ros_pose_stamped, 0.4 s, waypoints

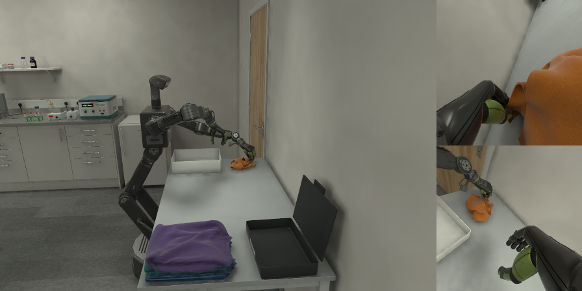R 430 -99 273, -14 -1 -99, 97 22 -14, 48, tips 15 15 125, 21 78 126, 4 78 125, -12 79 122, -27 81 109. L 707 187 39, 31 -4 -95, -64 73 -24, 0, tips 15 -40 126, 22 -53 126, 4 -49 127, -13 -47 122, -27 -48 109. Base. Camera 354 -2020 852, 4 95 -30, 100 -5 -2
right_pose: {position: {x: 0.4298, y: -0.0991, z: 0.2734}, orientation: {x: -0.624, y: -0.779, z: 0.047, w: 0.051}}
right_gripper: {position: 0.0483}
right_thumb: {thumb_x: 0.0147, thumb_y: 0.0151, thumb_z: 0.1248}
right_index: {index_x: 0.0209, index_y: 0.0784, index_z: 0.1259}
right_middle: {middle_x: 0.0044, middle_y: 0.0783, middle_z: 0.1254}
right_ring: {ring_x: -0.0123, ring_y: 0.0787, ring_z: 0.1219}
right_little: {little_x: -0.0275, little_y: 0.0808, little_z: 0.1093}
left_pose: {position: {x: 0.7068, y: 0.1871, z: 0.0393}, orientation: {x: -0.358, y: 0.920, z: -0.076, w: 0.138}}
left_gripper: {position: 0.0000}
left_thumb: {thumb_x: 0.0149, thumb_y: -0.0398, thumb_z: 0.1257}
left_index: {index_x: 0.0220, index_y: -0.0526, index_z: 0.1264}
left_middle: {middle_x: 0.0041, middle_y: -0.0491, middle_z: 0.1267}
left_ring: {ring_x: -0.0128, ring_y: -0.0470, ring_z: 0.1218}
left_little: {little_x: -0.0272, little_y: -0.0484, little_z: 0.1091}
base: {forward: 0.0000, left: 0.0000, turn_left: 0.000}

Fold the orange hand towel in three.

right_pose: {position: {x: 0.4295, y: -0.0987, z: 0.2736}, orientation: {x: -0.624, y: -0.779, z: 0.047, w: 0.051}}
right_gripper: {position: 0.0481}
right_thumb: {thumb_x: 0.0145, thumb_y: 0.0148, thumb_z: 0.1248}
right_index: {index_x: 0.0210, index_y: 0.0783, index_z: 0.1259}
right_middle: {middle_x: 0.0044, middle_y: 0.0790, middle_z: 0.1255}
right_ring: {ring_x: -0.0120, ring_y: 0.0789, ring_z: 0.1220}
right_little: {little_x: -0.0278, little_y: 0.0804, little_z: 0.1095}
left_pose: {position: {x: 0.7018, y: 0.1844, z: 0.1012}, orientation: {x: -0.359, y: 0.920, z: -0.082, w: 0.132}}
left_gripper: {position: 0.0006}
left_thumb: {thumb_x: 0.0202, thumb_y: -0.0827, thumb_z: 0.1020}
left_index: {index_x: 0.0183, index_y: -0.0281, index_z: 0.1144}
left_middle: {middle_x: 0.0052, middle_y: -0.0353, middle_z: 0.1186}
left_ring: {ring_x: -0.0128, ring_y: -0.0469, ring_z: 0.1218}
left_little: {little_x: -0.0276, little_y: -0.0491, little_z: 0.1091}
base: {forward: 0.0000, left: 0.0001, turn_left: 0.000}
